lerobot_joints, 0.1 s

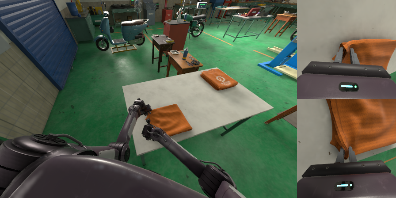R joints 27 -1 -72 66 -20 -81 52, 423 68 34, 32 -22 -92, 54 -76 37, 13. L joints 17 -8 18 64 -13 -63 32, 590 199 34, 32 -23 -92, 54 -76 37, 22. Torso joints 893. Base. Head 20 49. Camera 129 28 801, 62 23 -75, 34 -94 0
{"right_j1.pos": 27.5, "right_j2.pos": -1.3, "right_j3.pos": -71.6, "right_j4.pos": 66.0, "right_j5.pos": -20.3, "right_j6.pos": -81.4, "right_j7.pos": 51.5, "right_grip.pos": 12, "left_j1.pos": 17.1, "left_j2.pos": -7.7, "left_j3.pos": 17.6, "left_j4.pos": 64.0, "left_j5.pos": -12.8, "left_j6.pos": -63.0, "left_j7.pos": 32.4, "left_grip.pos": 20, "t1.pos": 893.2, "forward.pos": 0.0, "left.pos": 0.0, "turn_left.pos": 0.0, "pan.pos": 20.1, "tilt.pos": 48.8}

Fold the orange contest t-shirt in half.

{"right_j1.pos": 26.8, "right_j2.pos": -2.3, "right_j3.pos": -70.9, "right_j4.pos": 65.8, "right_j5.pos": -20.5, "right_j6.pos": -81.5, "right_j7.pos": 51.3, "right_grip.pos": 20, "left_j1.pos": 16.1, "left_j2.pos": -7.1, "left_j3.pos": 17.1, "left_j4.pos": 65.7, "left_j5.pos": -12.6, "left_j6.pos": -64.2, "left_j7.pos": 32.4, "left_grip.pos": 20, "t1.pos": 893.2, "forward.pos": -0.1, "left.pos": 0.0, "turn_left.pos": 0.0, "pan.pos": 20.1, "tilt.pos": 48.8}
